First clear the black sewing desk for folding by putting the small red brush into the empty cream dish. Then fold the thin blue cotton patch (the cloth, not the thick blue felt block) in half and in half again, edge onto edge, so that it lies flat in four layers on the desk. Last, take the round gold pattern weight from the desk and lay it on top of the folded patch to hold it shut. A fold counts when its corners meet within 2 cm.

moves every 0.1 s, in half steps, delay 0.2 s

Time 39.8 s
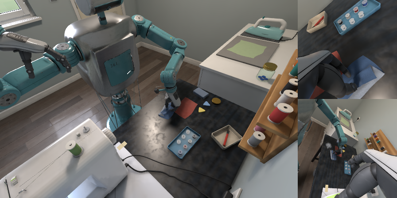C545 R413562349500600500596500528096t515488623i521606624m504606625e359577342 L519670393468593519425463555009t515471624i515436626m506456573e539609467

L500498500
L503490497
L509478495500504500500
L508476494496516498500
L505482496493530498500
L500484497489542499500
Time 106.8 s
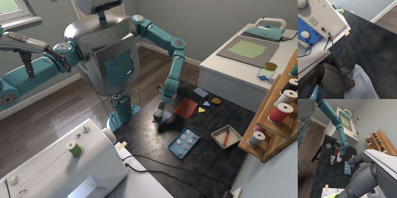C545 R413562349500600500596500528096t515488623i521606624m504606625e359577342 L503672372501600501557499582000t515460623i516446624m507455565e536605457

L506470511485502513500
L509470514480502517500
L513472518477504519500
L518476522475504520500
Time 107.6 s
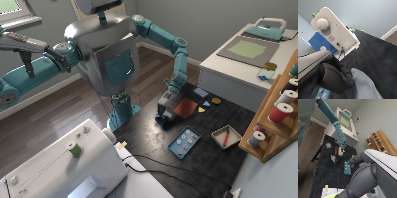C545 R413562349500600500596500528096t515488623i521606624m504606625e358577342 L507662377480595475557532576000t515460623i516446624m507455565e541612476

L518508522482502515500e484534534
L510506512489502509500
hold
L500500500500500500500
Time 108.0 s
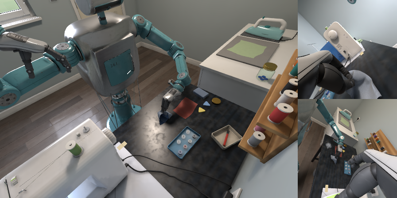C545 R413562349500600500596500528096t515488623i521606624m504606625e358577342 L511662383468586460554551567000t515460623i516446624m507455565e538621486

L499500498
hold
hold
hold
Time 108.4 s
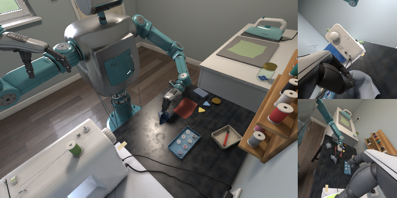C545 R413562349500600500596500528096t515488623i521606624m504606625e359577342 L511662383467585459553553566000t515460623i516446624m507455565e538622487

L494498492506500495500
L487496485512498490500
L482496478520498486500
L477498475526496481500
L477502472526496478500
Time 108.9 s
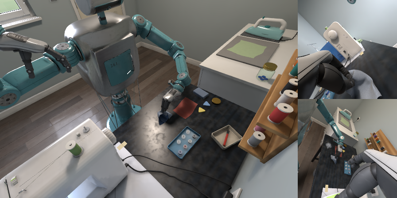C545 R413562349500600500596500528096t515488623i521606624m504606625e359577342 L510662381470588462555548568000t515460623i516446624m507455565e539620484

L478508474526496478500e507444437
L481514477527496480500e499448433
L484518477527494480500
L483520480526496481500
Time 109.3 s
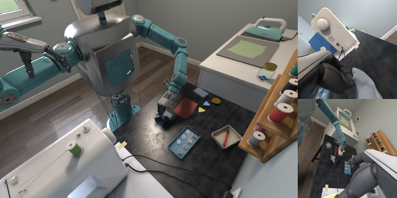C545 R413562349500600500596500528096t515488623i521606624m504606625e359577342 L506663377484596479558526577000t515460623i516446624m507455565e542609472

L486520483522496482500
L492518491514498489500
L499516498
L504516505502500499500
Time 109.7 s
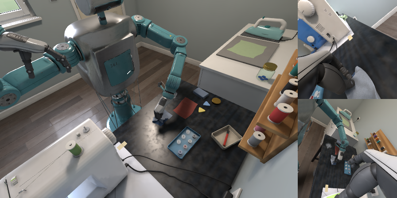C545 R413562349500600500596500528096t515488623i521606624m504606625e359577342 L503668373498600497558503582000t515460623i516446624m507455565e538602459

L503514503
L501508502
hold
hold
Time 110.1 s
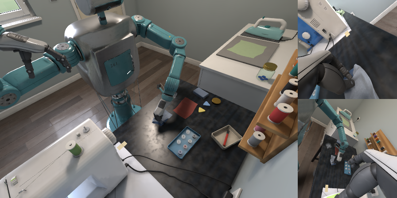C545 R413562349500600500596500528096t515488623i521606624m504606625e359577342 L503671373500600500557500582000t515460623i516446624m507455565e537603458

L500490500500496500500
L500482503500490500500
L502482506500482500500
L505490509500476500500
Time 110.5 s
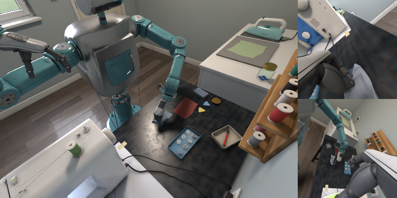C545 R413562349500600500596500528096t515488623i521606624m504606625e359577342 L503671373500600500557500582000t515460623i516446624m507455565e537603458

L504500507500478500500
L502510506500484500500
L501516504e500502503
L501516502e499502498
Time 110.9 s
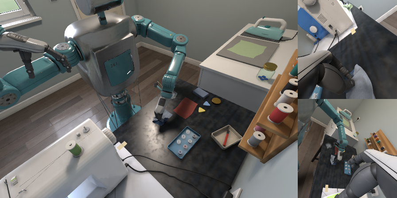C545 R413562349500600500596500528096t515488623i521606624m504606625e359577342 L504668375500600500544500590000t515460623i516446624m507455565e540600460

L500510500
hold
hold
hold
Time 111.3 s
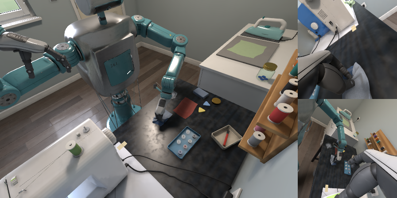C545 R413562349500600500596500528096t515488623i521606624m504606625e359577342 L504671375500600500541500591000t515460623i516446624m507455565e540601461

Lt500499500i500501500
Lt500507501i499493501m500502503
Lt500515501i499485501m500501504
Lt500517501i499483501m500501508
hold
Lm500500505
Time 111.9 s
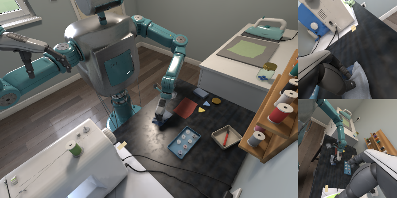C545 R413562349500600500596500528096t515488623i521606624m504606625e359577342 L504671375500600500541500591004t515467624i516439625m507457567e540601461

hold
hold
hold
hold
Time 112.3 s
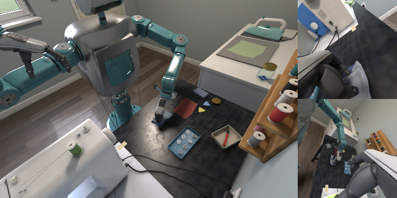C545 R413562349500600500596500528096t515488623i521606624m504606625e359577342 L504671375500600500541500591021t515478624i515428625m507457574e540601461

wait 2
L500494500
L500482500
L501472502500508500500
L504468505500520500500
L509476511500528500500
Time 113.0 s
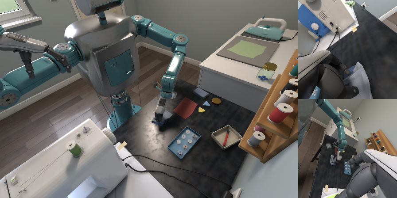C545 R413562349500600500596500528096t515488623i521606624m504606625e359577342 L504669376500600500541500591021t515478624i515428625m507457575e540600461

L518492522500530500500
L520506527500526500500
L519516526500522500500
L513520518500516500500
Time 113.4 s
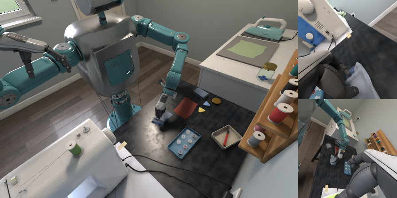C545 R413562349500600500596500528096t515488623i521606624m504606625e359577342 L506665378500600500556500583021t515478624i515428625m507457575e542598463

L506520511
L498520507
L494516505
L491510508
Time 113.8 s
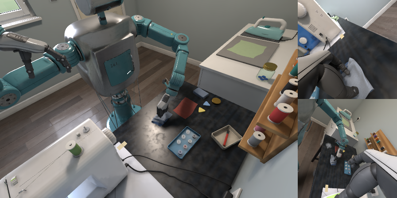C545 R413562349500600500596500528096t515488623i521606624m504606625e359577342 L509669382500600500566500575021t515478624i515428625m507457575e542601466

L488504507
L486502509e503492503
L486500509
L488500510
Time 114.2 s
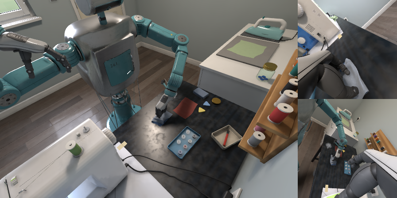C545 R413562349500600500596500528096t515488623i521606624m504606625e359577342 L507671384500600500566500576021t515478624i515428625m507457575e542602466

L488500510
L491500508
hold
hold
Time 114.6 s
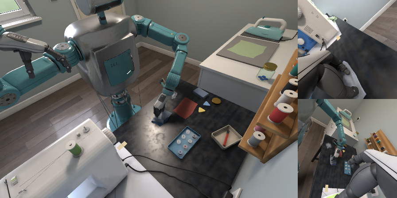C545 R413562349500600500596500528096t515488623i521606624m504606625e358577342 L504671386500600500566500576021t515478624i515428625m507457575e543601467

hold
L494500502
L488500505
L487500506
L489498506
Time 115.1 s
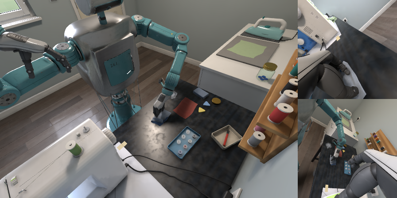C545 R413562349500600500596500528096t515488623i521606624m504606625e358577342 L503671386500600500565500576021t515478624i515428625m507457575e543601467

L491488505
L494476499
L497472487501498502500
L497474471501494502500
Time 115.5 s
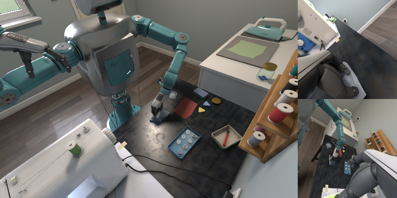C545 R413562349500600500596500528096t515488623i521606624m504606625e358577342 L501670387500600500566500576021t515478624i515428625m507457575e543601468

L496480454500492500500
L495486444500490500500
L495490450500490500500
L496494464
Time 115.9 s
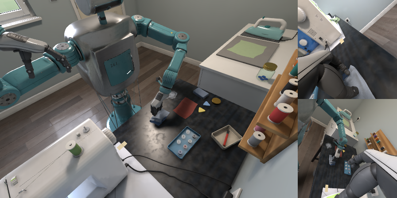C545 R413562349500600500596500528096t515488623i521606624m504606625e358577342 L500665382500600500563500578021t515478624i515428625m507457575e542599464

L499496480499496498500
hold
hold
hold
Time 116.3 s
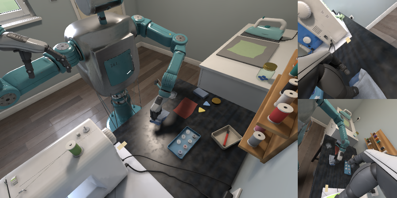C545 R413562349500600500596500528096t515488623i521606624m504606625e358577342 L499663374500600500559500581021t515478624i515428625m507457575e538598457

Lt500498501i501498500
hold
Lt500497500i501497500
Lt500495500i501497500
Lt500495500i501497500
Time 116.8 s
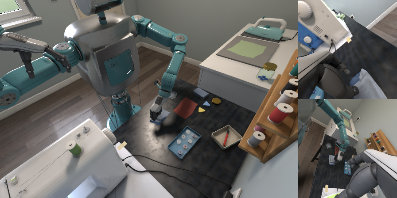C545 R413562349500600500596500528096t515488623i521606624m504606625e358577342 L499663374500600500558500581021t515477625i516426625m507457575e538598457

Lt500495500i501497500
Lt501495500i502497500
Lt501494499i501497500
Lt501494499i501497500
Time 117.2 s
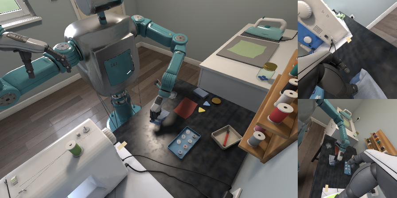C545 R413562349500600500596500528096t515488623i521606624m504606625e358577342 L499663374500600500558500581017t515472625i517422626m507457575e538598457

Lt501494499i502497500
Li502497500
Li502497500
L501502502
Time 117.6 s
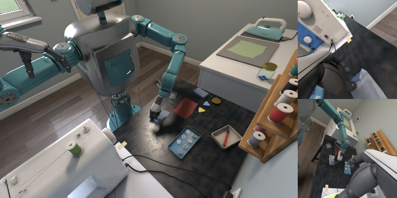C545 R413562349500600500596500528096t515488623i521606624m504606625e358577342 L499663374500600500558500581012t516465624i519419626m507457575e538598457

L508514504500502500500e501502502
L514526504500504500500e500510503
L513528503e497514503
L505526503
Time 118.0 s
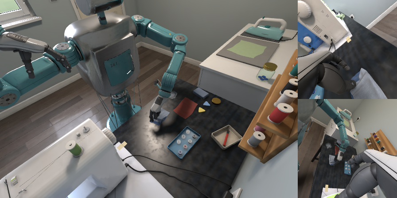C545 R413562349500600500596500528096t515488623i521606624m504606625e358577342 L500664374500600500559500581011t517463624i521416626m507457575e539598458

L501522502
L500518500
L499516498
L500514500
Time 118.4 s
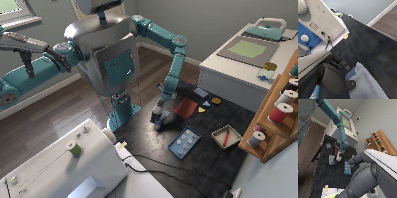C545 R413562349500600500596500528096t515488623i521606624m504606625e358577342 L502670375500600500560500580011t517463624i521416626m507457575e538601458

hold
L500506500
hold
hold
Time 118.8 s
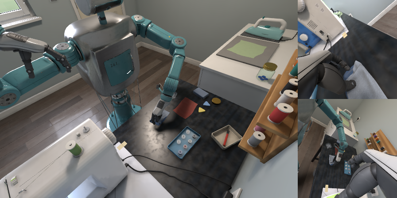C545 R413562349500600500596500528096t515488623i521606624m504606625e358577342 L502672374500600500560500580011t517463624i521416626m507457575e537603458

Li500506500
Li501506500
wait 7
L501504502t500501501
hold
hold
Li500501500
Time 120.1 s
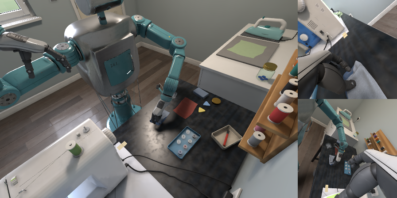C545 R413562349500600500596500528096t515488623i521606624m504606625e358577342 L502672374500600500560500580008t517462624i522421626m507457575e537603458

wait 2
Li500510500
Li500507501
Li500508501
Li499508500
L500504503i499508500
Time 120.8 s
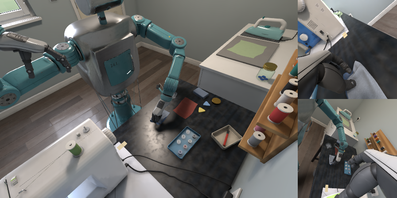C545 R413562349500600500596500528096t515488623i521606624m504606625e358577342 L502672374500600500560500580004t517462624i522428626m507457575e537603458

Li499508500
Li499509499
Li500510499
hold
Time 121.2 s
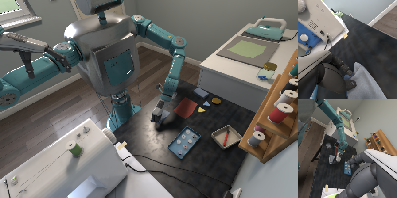C545 R413562349500600500596500528096t515488623i521606624m504606625e358577342 L501671374500600500560500580003t517463625i521434627m507457575e537603458

Li500505499
Li500505499
hold
hold
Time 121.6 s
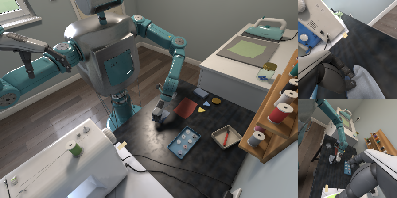C545 R413562349500600500596500528096t515488623i521606624m504606625e358577342 L501672374500600500560500580000t517463625i521444626m507457575e537603458

Li499502499
Lt499495500i496503500
Li496504500
Lt499494500i498506499
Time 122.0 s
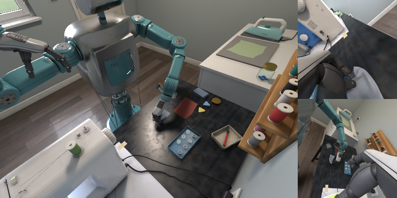C545 R413562349500600500596500528096t515488623i521606624m504606625e358577342 L501672374500600500560500580000t517463625i521446626m507457575e537603458

Lt499492499i499507498
Lt500493498i500507498m500500499
Lt501489496i502511496m500500497
Lt501488496i502512496
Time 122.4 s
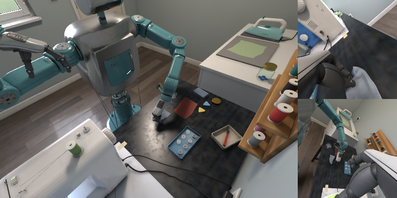C545 R413562349500600500596500528096t515488623i521606624m504606625e358577342 L501671374500600500560500580000t515461626i516447626m507457575e537603458

Lm500500497
Lm500500497
Lm500500497
Lm500500497
Lm500500497
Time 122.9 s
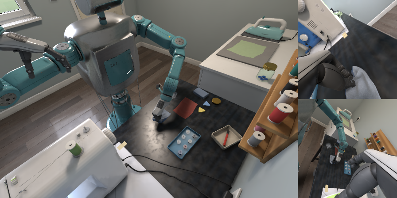C545 R413562349500600500596500528096t515488623i521606624m504606625e358577342 L501671374500600500560500580000t515461626i516447626m507457570e537603458

Lm500500497
Lm500500497
Lm500500497
Lm500499498
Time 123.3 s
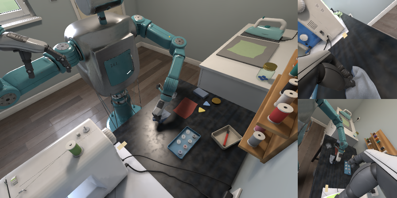C545 R413562349500600500596500528096t515488623i521606624m504606625e358577342 L501671374500600500560500580000t515461626i516447626m507456566e537603458

Lm500499498
Lm500499499
L501502502498502501500
L503496503497502503500
L504488505497502505500
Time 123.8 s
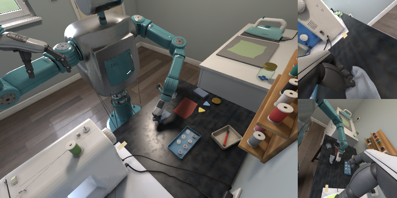C545 R413562349500600500596500528096t515488623i521606624m504606625e358577342 L501671374500600500560500580000t515461626i516447626m507455563e537603458

L504482505495500507500
L504480505494500505500
L502482506494502505500
L504486505495502504500
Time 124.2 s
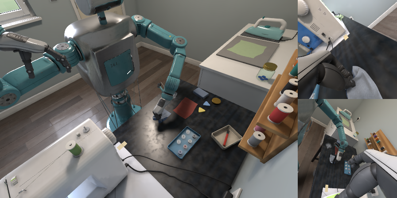C545 R413562349500600500596500528096t515488623i521606624m504606625e358577342 L502669375497600497561504579000t515461626i516447626m507455563e539603460

hold
L500498500
hold
hold
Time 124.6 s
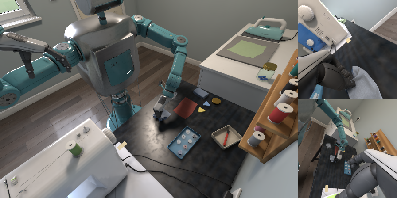C545 R413562349500600500596500528096t515488623i521606624m504606625e358577342 L502666376495600494561508579000t515461626i516447626m507455563e540603463

L505494503495502507500
L509488508489504512500
L514484514483506517500
L517484517478508518500
L518488519477510519500
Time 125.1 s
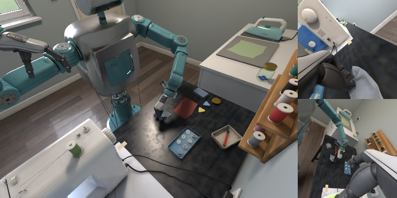C545 R413562349500600500596500528096t515488623i521606624m504606625e358577342 L503665376490599490562514577000t515461626i516447626m507455563e541604466

L519494520478510521500
L522502521478508521500
L525506521477508519500
L521508519480508517500
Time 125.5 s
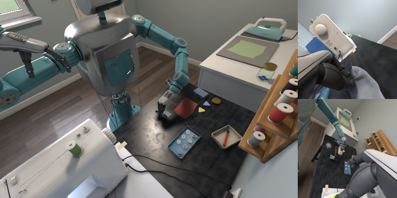C545 R413562349500600500596500528096t515488623i521606624m504606625e358577342 L506662380476594476563534569000t515461626i516447626m507455563e541613476

L516508516483506514500
L509506508e494512508
Le501498502
L502500499500500500500
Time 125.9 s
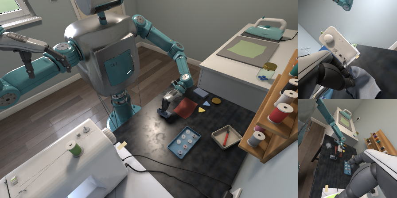C545 R413562349500600500596500528096t515488623i521606624m504606625e358577342 L510663383463586464561552560000t515461625i516447626m507455563e537621482

hold
hold
L505506506
L509512511
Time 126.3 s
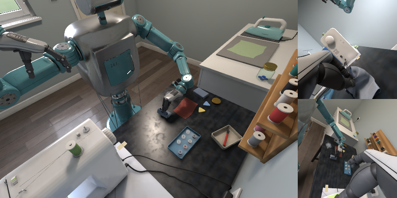C545 R413562349500600500596500528096t515488623i521606624m504606625e358577342 L511663383462585463561553559000t515461625i516447626m507455563e537621482

L513518513
L512520511
L509518508
L505516506
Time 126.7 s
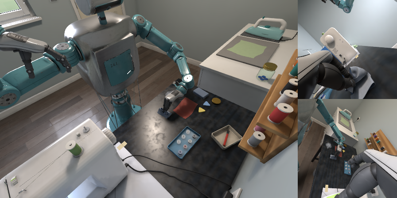C545 R413562349500600500596500528096t515488623i521606624m504606625e358577342 L513666386462585463561553559000t515461625i516447626m507455563e537622483

L503510503
hold
hold
L503500503508500494500t501489496i502511496
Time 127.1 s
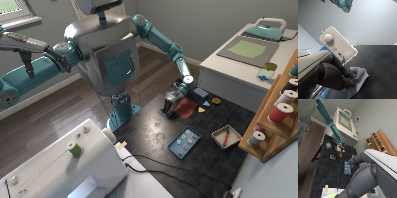C545 R413562349500600500596500528096t515488623i521606624m504606625e358577342 L514669387462585463561553559000t515461625i516447626m507455563e536623483

L505500506513500487500t501495497i501505498m500500502
L509498508514500483500t500507499i499493500m500502507
L508498509516500484500t500514500i499484500m500501507
L508498509516500484500t500516500i499483500m500500505
